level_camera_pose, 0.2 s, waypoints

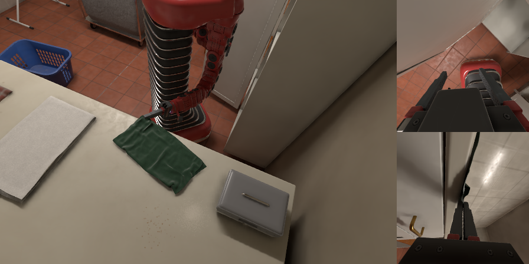R -152 841 590, -77 -18 -61, 17 -98 7, 2. L 335 1053 1437, 0 100 0, 38 0 -92, 80. Camera 1750, 10 84 53, 99 -12 0
R462710398423482439517402507002 L584763609500600500538500408080

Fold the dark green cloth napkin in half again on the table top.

R464701395422487439526404487000
